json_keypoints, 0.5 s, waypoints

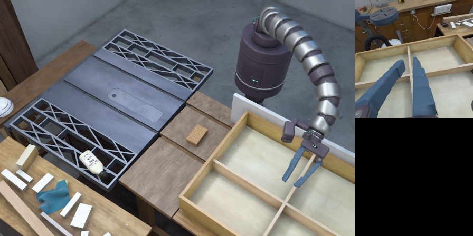R 755 473 253, 82 -3 -58, -4 -100 1, 28. Camera 1576 565 1502, -51 -38 -78, -60 80 0
{"arm": {"points": [657.0, 476.9, 322.0, 756.0, 497.2, 252.9, 754.3, 448.8, 253.2]}}

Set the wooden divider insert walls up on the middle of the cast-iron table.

{"arm": {"points": [633.9, 490.6, 247.3, 731.7, 525.4, 177.7, 731.8, 455.3, 178.0]}}
